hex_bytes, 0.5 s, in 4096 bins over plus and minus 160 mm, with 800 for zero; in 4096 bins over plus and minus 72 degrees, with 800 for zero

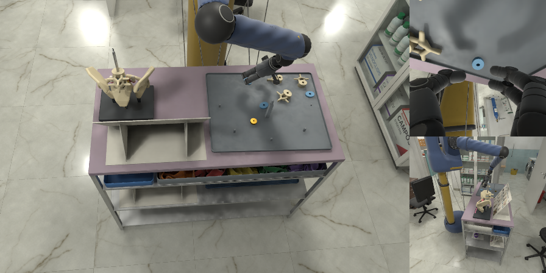R 308 1224 1057, -30 89 35, -85 -9 -51, 45, tips 0 -34 159, 15 32 160, -15 33 160. Base. Camera 2159, 5 86 51, 100 -6 0

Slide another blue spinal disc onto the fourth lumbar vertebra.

7FD80AA848077FD80BB44800800800800800800800800800800800800
